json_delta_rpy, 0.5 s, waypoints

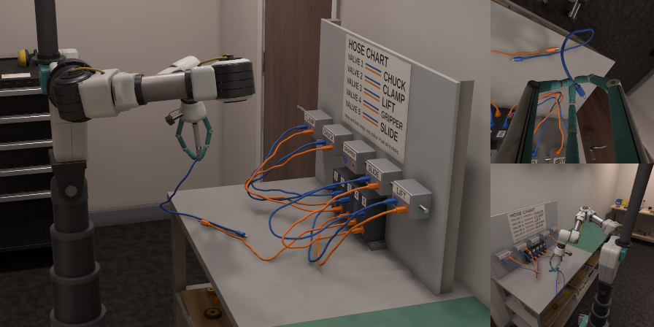R 395 78 203, 16 23 -96, 9 96 25, 3, tips 0 -5 199, 11 5 198, -5 3 198. Base. Camera -143 -2156 1025, 28 90 -34, 96 -29 1

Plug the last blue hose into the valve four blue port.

{"arm": {"position": {"x": 79.7, "y": -182.3, "z": -52.9}, "rotation": {"roll": -0.3, "pitch": 0.1, "yaw": -27.7}, "grip": 0.00, "thumb": {"thumb_x": 0.0, "thumb_y": 4.2, "thumb_z": -1.4}, "index": {"index_x": -14.3, "index_y": -6.5, "index_z": -6.2}, "middle": {"middle_x": 5.4, "middle_y": -2.5, "middle_z": -2.4}}, "base": {"forward": 0.0, "left": 0.1, "turn_left": 0.0}}
